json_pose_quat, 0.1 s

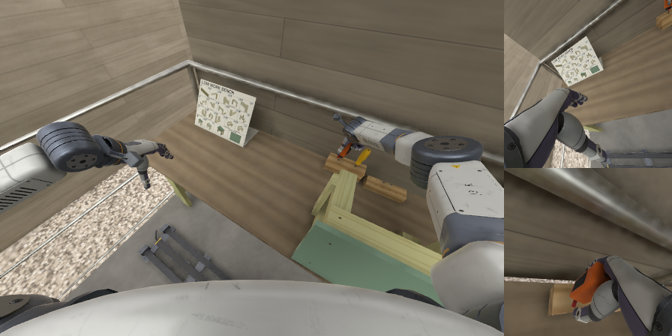R 725 -470 156, 9 6 -99, 51 -86 0, 73, tips 15 3 124, 24 91 125, 6 90 125, -10 40 66, -21 39 60. L 446 290 348, 0 0 -100, -97 26 0, 96, tips 15 13 123, 21 -106 124, 4 -106 126, -12 -107 121, -28 -105 102. Base. Head 0 52. Camera 125 0 765, 62 0 -79, 0 -100 0
{"right": {"position": [0.725, -0.470, 0.156], "rotation": [0.015, -0.963, -0.265, -0.051], "gripper": 0.073, "thumb": [0.015, 0.003, 0.124], "index": [0.024, 0.091, 0.125], "middle": [0.006, 0.090, 0.125], "ring": [-0.010, 0.040, 0.066], "little": [-0.021, 0.039, 0.060]}, "left": {"position": [0.446, 0.290, 0.348], "rotation": [0.001, 0.610, -0.792, 0.002], "gripper": 0.096, "thumb": [0.015, 0.013, 0.123], "index": [0.021, -0.106, 0.124], "middle": [0.004, -0.106, 0.126], "ring": [-0.012, -0.107, 0.121], "little": [-0.028, -0.105, 0.102]}, "base": [0.000, 0.000, 0.000], "head": [-0.001, 0.907]}

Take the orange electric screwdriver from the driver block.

{"right": {"position": [0.724, -0.470, 0.155], "rotation": [0.014, -0.963, -0.265, -0.051], "gripper": 0.072, "index": [0.024, 0.090, 0.125]}, "left": {"position": [0.445, 0.290, 0.348]}, "head": [-0.003, 0.907]}
